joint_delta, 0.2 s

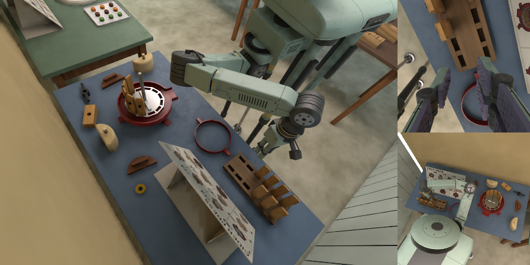R joints -1 107 -67 117 -64 101 44, 398 343 235, 0 -1 -100, 98 -18 0, 30. Torso joints 619. Base. Camera 804 453 840, -33 -39 -86, -87 47 12

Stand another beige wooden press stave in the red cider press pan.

R427479463479456483375500 B500500500
